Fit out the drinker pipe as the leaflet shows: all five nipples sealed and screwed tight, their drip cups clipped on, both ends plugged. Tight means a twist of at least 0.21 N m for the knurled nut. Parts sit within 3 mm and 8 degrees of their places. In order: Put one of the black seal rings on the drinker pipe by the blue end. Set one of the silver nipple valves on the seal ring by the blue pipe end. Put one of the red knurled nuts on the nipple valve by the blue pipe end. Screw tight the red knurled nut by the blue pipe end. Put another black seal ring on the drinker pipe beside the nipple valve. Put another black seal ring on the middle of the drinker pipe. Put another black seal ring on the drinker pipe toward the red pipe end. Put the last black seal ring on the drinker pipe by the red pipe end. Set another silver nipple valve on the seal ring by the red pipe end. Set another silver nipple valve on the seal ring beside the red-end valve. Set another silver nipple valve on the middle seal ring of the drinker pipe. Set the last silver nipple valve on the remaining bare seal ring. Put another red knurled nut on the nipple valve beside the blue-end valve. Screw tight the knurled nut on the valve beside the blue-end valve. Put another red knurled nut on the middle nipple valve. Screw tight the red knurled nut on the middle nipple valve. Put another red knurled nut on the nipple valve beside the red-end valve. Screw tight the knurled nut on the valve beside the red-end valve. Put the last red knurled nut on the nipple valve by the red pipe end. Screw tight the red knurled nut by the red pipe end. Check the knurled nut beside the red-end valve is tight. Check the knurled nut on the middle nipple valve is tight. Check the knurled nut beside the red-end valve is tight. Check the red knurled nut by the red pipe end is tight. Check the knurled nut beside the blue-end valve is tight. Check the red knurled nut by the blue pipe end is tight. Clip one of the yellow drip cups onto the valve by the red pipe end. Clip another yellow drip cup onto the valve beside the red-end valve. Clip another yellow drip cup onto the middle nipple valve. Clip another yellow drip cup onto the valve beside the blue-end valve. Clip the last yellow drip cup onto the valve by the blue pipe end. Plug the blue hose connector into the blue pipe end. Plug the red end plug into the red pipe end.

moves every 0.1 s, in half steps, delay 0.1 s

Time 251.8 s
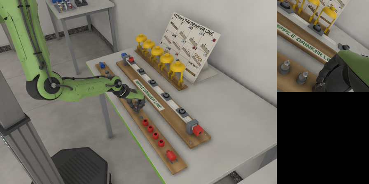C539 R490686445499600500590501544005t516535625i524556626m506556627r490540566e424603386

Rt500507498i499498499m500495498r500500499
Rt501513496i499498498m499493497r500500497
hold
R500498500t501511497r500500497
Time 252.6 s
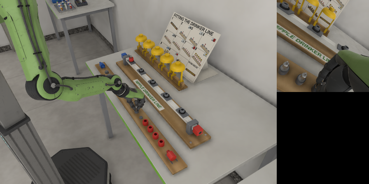C539 R490684445499600500590501544003t516537625i524555625m506555626r490540561e425603385

R511444496500510500500
R522438489500516500500
R535440485500524500500r500501498
R544444480500530500500
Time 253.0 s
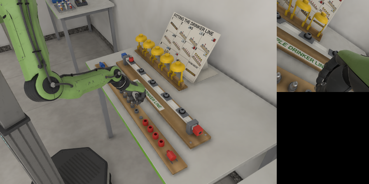C539 R492674444500600500593500538003t516537624i524554625m506555626r490541558e428599380

R549452481500532500500
R547460483500532500500
R545470484500532500500
R547476483500534500500
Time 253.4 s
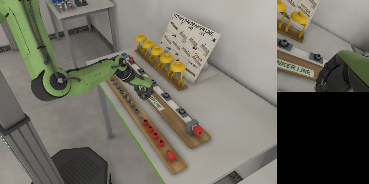C539 R501664440499600500599500517003t516537624i524554625m506555626r490542557e436595377

R547482483498534501500
R547486483498532501500
R547490483500532500500
R549494483500532500500t499509498m500493497r500501500
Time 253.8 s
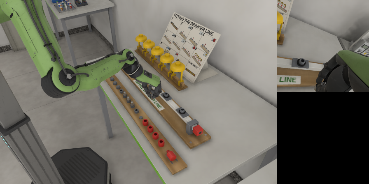C539 R510660437500600500600500493003t516537624i524554625m506555626r490542557e442595381

R549496483500532500500
R551496482500532500500
R551496482500534500500
R553496482500534500500
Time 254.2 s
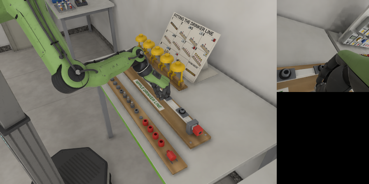C539 R520660434500600500595500470003t516537625i524554625m507555627r490543557e448596387

R555496481500532500500
R560496477498532501500
R566498476498526501500t499510496i499497499
R566502477500520500500t499511496m499492496r500500499
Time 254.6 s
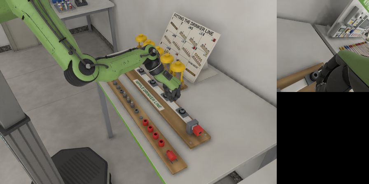C539 R532659430499600500586501449003t516537625i524554625m507555627r490543557e455595395

R547512481499504498500t499512496i499496499
R526520488499492498500t499513496
R508520491499486498500
R503516497499488498500t499509497i499497499m500493496
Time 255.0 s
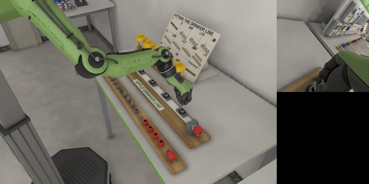C539 R542662427499600500583501444002t516537625i524555625m506555626r490543556e461594402

hold
hold
Rm499493497
hold
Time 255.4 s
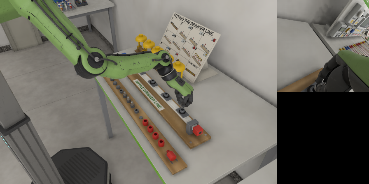C539 R542664426500600500586500449003t516537625i524555625m507555626r490543556e461594402

R497500499500500500500
R499504498500498500500
R499506498500496500500
R500508500500496500500
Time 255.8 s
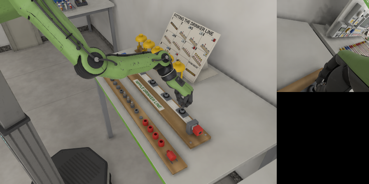C539 R542665426500600500586500449003t516537625i524555625m506555626r490543556e460594401

R500508500500496500500
R501508502500496500500
R501506502500496500500
hold
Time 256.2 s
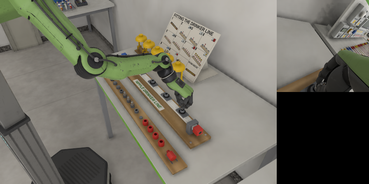C539 R542666426499600500587500452003t516537625i524555625m506555626r490543556e460594402

hold
R500500500
hold
Rt498509497
R500502500
R499506498500498500500
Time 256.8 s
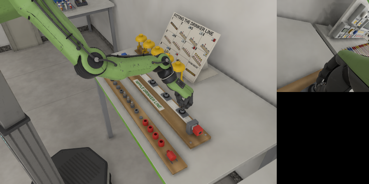C539 R543667426499600500588500452003t516537625i524555625m506555626r490543556e460594402

R500506500500496500500
R500506500500496500500
R500506500
R499506498500498500500
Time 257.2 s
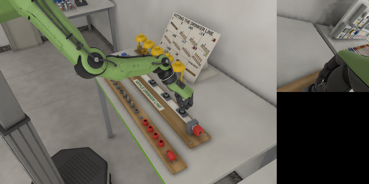C539 R543668426499600500589500454003t515537625i524555625m506555626r490543556e460594402

R499506498500496500500
R497506499500496500500
R498506501500496500500
R500504500
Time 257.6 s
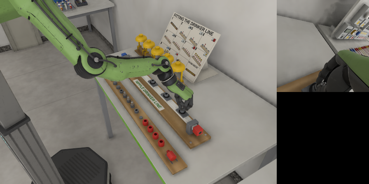C539 R543669426499600500590500456003t515537625i524555625m506555626r490543556e460595402

R500506500500498500500
R500508500500496500500
R499508498t498511497
R499510498500498500500t499513496i499497499
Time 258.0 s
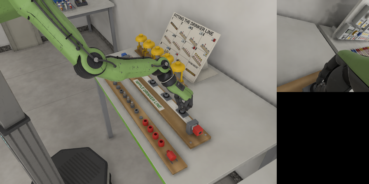C539 R543670426500600500591500458003t515536625i524554625m506554626r490543556e460595402

Ri499496499m500493497
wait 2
R499508498t499507498i500498499m500497499
R499506498t500501500i500501500m499500500
R499504498t500498500i500502500m500502500
R499504498500502500500t500497500i500503500m500503500
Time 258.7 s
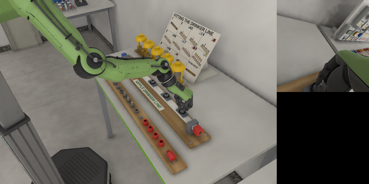C539 R543670426500600500591500459004t515536625i524554625m506554625r490543556e460595402

Rt500497500i500504500m500505501
Rt500493499i500508500m500511501r500499502
Rt500491499i500512500m500518501r500498506
Rm501516500r500497507
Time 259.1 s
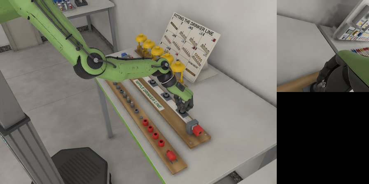C539 R543670426500600500591500459013t515531625i524560625m505558625r490543556e460595402

Rm501506500r500498506
R501498502t500499500m500499500r500500504
R499490503500504500500r500500503
R498482501500510500500m500498500
